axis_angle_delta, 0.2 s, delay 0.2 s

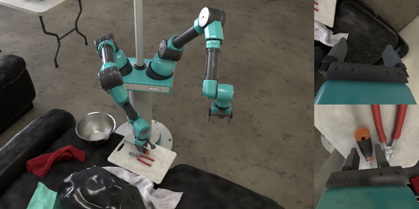R 473 88 553, 0 0 -100, 89 -46 0, 43. L 527 517 927, 0 0 -100, 0 100 0, 94. Camera 1647 305 2057, -72 -8 -69, -12 99 1

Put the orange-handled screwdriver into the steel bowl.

right position: 0.1 -0.2 -1.0
